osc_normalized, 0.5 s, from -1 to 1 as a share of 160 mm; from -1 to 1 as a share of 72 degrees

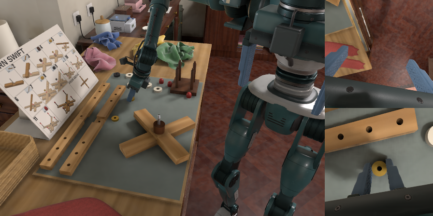R 298 -520 25, 19 -33 -92, -87 -49 0, 27. L 503 97 416, 0 0 -100, 0 100 0, 110. Base. Camera 890 199 645, -59 -54 -59, -67 74 0

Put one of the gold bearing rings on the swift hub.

[0.072, 0.199, 0.201, 0.001, -0.001, 0.003, 0.99, 0.000, 0.000, 0.000, 0.000, 0.000, 0.000, -1.00, 0.000, 0.000, 0.000]
